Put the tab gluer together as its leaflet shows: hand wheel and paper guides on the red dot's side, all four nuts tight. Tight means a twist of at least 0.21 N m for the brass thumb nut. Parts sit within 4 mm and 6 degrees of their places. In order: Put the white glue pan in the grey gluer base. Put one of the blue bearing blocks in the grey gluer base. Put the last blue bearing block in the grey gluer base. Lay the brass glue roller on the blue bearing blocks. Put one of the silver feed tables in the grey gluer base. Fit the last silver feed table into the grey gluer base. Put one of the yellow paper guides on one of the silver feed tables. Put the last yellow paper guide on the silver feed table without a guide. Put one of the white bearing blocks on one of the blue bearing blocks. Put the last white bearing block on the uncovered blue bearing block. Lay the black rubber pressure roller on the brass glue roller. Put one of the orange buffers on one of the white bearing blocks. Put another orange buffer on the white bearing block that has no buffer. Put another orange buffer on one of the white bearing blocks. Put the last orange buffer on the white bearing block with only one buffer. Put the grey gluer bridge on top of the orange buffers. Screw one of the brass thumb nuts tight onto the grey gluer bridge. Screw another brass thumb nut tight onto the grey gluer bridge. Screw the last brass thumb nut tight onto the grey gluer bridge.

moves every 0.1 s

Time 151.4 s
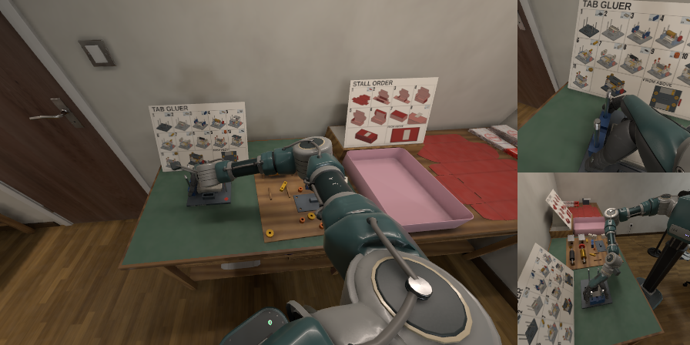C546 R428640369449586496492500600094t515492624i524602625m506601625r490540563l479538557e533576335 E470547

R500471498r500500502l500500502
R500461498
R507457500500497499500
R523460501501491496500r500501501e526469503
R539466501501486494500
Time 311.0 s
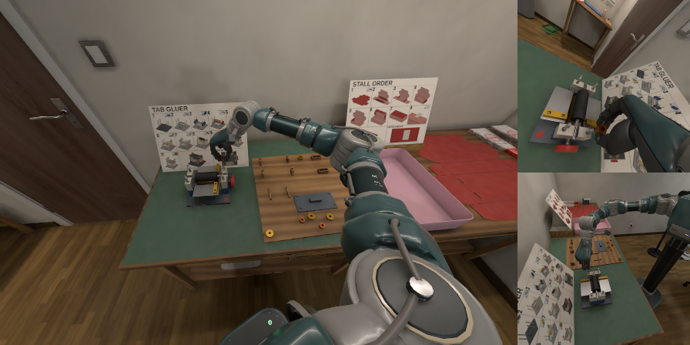C546 R463615379499600500403499526010t515534624i524558625m506560625r490543556l478542551e556569333 E470547

R497502493
R498501496
R499501498
R499502499
R499502498
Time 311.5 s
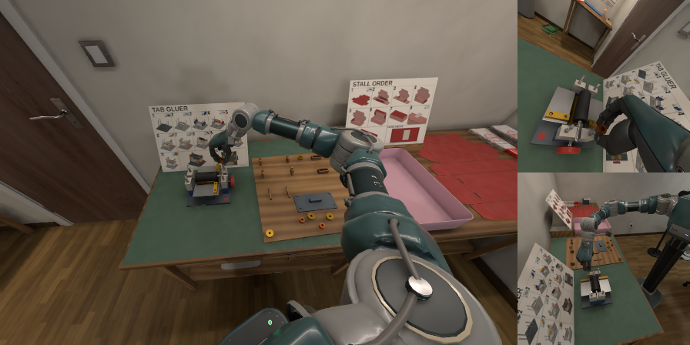C546 R462616378499600501403499526010t515534624i524558625m506560625r490543556l478542551e556569333 E470547

R500503498
R500503498
R500504499
R500504499
R500503498
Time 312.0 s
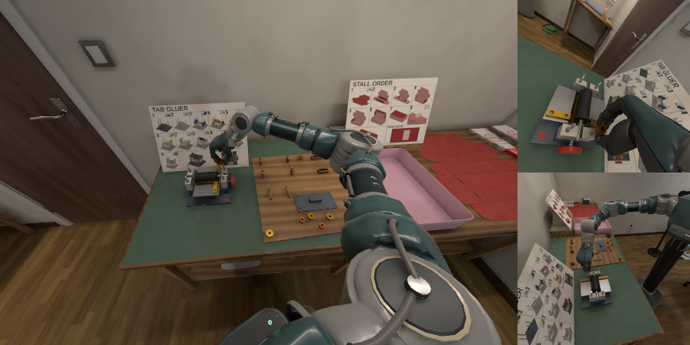C546 R462618378499600501403499526010t515534624i524558625m506560625r490543556l478542551e556570333 E470547

hold
hold
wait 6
R500505499
R500511499
R500515498
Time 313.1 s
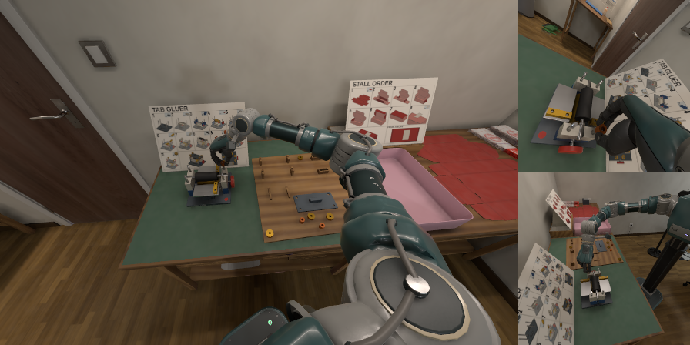C546 R462621378499600501403499526010t515534624i524558625m506560625r490543556l478542551e556571332 E470547

R500514498
R501516498t502511497m499494498
R501517498t502513496i499495499m499493498
R501512498t502514495i499494498
Rt501512496i499492497m500493497
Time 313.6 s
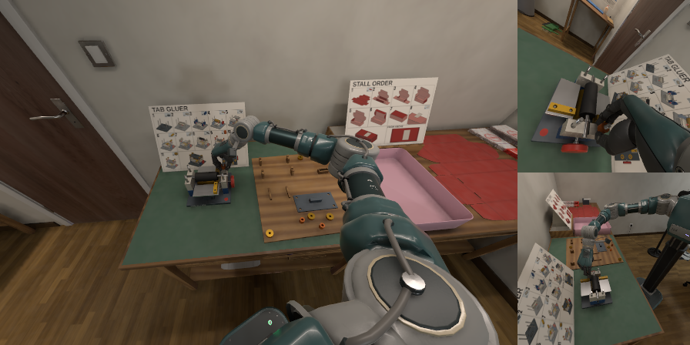C547 R462627378499600500403499526009t516535623i524559625m505560625r490543556l478542551e556574332 E470547

R500498498t500510497i499493498m500494497
Rt500509497
Ri498494498
Rt500508498m501495498
Rt500507498i499495498
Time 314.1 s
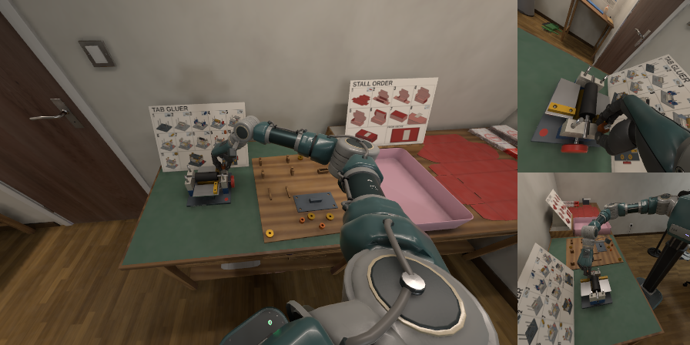C546 R462627378499600501403499526009t516535624i524559625m505560625r490543556l478542551e556574332 E470547

hold
Rt500506499i499497499m500497499
R500496498t500502500i499499500m500499500
R500493498t500499500i500501500m499500500
Ri500501500m500501500
